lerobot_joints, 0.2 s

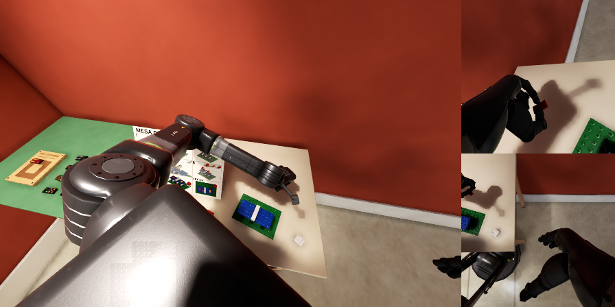R joints 67 79 -65 111 -80 84 -144, 333 -330 308, -57 29 -77, 81 8 -58, 96, tips 15 -12 123, 21 106 124, 4 106 125, -13 107 122, -28 104 102. L joints 56 36 -93 109 17 -63 74, 424 66 101, 4 0 -100, -96 29 -4, 4, tips 18 -33 107, 19 -59 108, 6 -45 62, -10 -42 56, -22 -42 51. Torso joints 397. Base. Head 40 52. Camera 49 46 722, 47 40 -79, 64 -77 0
{"right_j1.pos": 67.0, "right_j2.pos": 79.5, "right_j3.pos": -64.7, "right_j4.pos": 110.6, "right_j5.pos": -79.9, "right_j6.pos": 83.9, "right_j7.pos": -143.5, "right_grip.pos": 100, "right_thumb_x.pos": 14.9, "right_thumb_y.pos": -12.0, "right_thumb_z.pos": 123.1, "right_index_x.pos": 21.1, "right_index_y.pos": 105.7, "right_index_z.pos": 124.2, "right_middle_x.pos": 4.0, "right_middle_y.pos": 106.3, "right_middle_z.pos": 125.3, "right_ring_x.pos": -12.5, "right_ring_y.pos": 106.7, "right_ring_z.pos": 121.6, "right_little_x.pos": -28.2, "right_little_y.pos": 104.4, "right_little_z.pos": 102.2, "left_j1.pos": 56.0, "left_j2.pos": 35.5, "left_j3.pos": -92.6, "left_j4.pos": 109.0, "left_j5.pos": 17.4, "left_j6.pos": -63.2, "left_j7.pos": 73.7, "left_grip.pos": 4, "left_thumb_x.pos": 18.1, "left_thumb_y.pos": -33.0, "left_thumb_z.pos": 106.5, "left_index_x.pos": 19.2, "left_index_y.pos": -58.9, "left_index_z.pos": 108.4, "left_middle_x.pos": 6.4, "left_middle_y.pos": -44.8, "left_middle_z.pos": 62.5, "left_ring_x.pos": -10.4, "left_ring_y.pos": -42.2, "left_ring_z.pos": 56.0, "left_little_x.pos": -21.8, "left_little_y.pos": -41.6, "left_little_z.pos": 51.3, "t1.pos": 397.0, "forward.pos": 0.0, "left.pos": 0.0, "turn_left.pos": 0.0, "pan.pos": 39.9, "tilt.pos": 52.0}

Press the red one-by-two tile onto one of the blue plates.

{"right_j1.pos": 66.9, "right_j2.pos": 79.5, "right_j3.pos": -64.8, "right_j4.pos": 110.6, "right_j5.pos": -79.9, "right_j6.pos": 83.8, "right_j7.pos": -143.6, "right_grip.pos": 100, "right_thumb_x.pos": 14.9, "right_thumb_y.pos": -12.0, "right_thumb_z.pos": 123.1, "right_index_x.pos": 21.1, "right_index_y.pos": 105.6, "right_index_z.pos": 124.3, "right_middle_x.pos": 3.9, "right_middle_y.pos": 106.3, "right_middle_z.pos": 125.3, "right_ring_x.pos": -12.6, "right_ring_y.pos": 106.7, "right_ring_z.pos": 121.6, "right_little_x.pos": -28.2, "right_little_y.pos": 104.3, "right_little_z.pos": 102.2, "left_j1.pos": 57.3, "left_j2.pos": 40.7, "left_j3.pos": -95.3, "left_j4.pos": 113.0, "left_j5.pos": 18.7, "left_j6.pos": -56.0, "left_j7.pos": 67.3, "left_grip.pos": 0, "left_thumb_x.pos": 18.6, "left_thumb_y.pos": -40.9, "left_thumb_z.pos": 102.5, "left_index_x.pos": 19.3, "left_index_y.pos": -51.2, "left_index_z.pos": 104.6, "left_middle_x.pos": 6.4, "left_middle_y.pos": -44.8, "left_middle_z.pos": 62.4, "left_ring_x.pos": -10.6, "left_ring_y.pos": -42.4, "left_ring_z.pos": 55.7, "left_little_x.pos": -21.2, "left_little_y.pos": -40.8, "left_little_z.pos": 51.6, "t1.pos": 397.6, "forward.pos": 0.0, "left.pos": 0.1, "turn_left.pos": 0.0, "pan.pos": 39.9, "tilt.pos": 52.1}
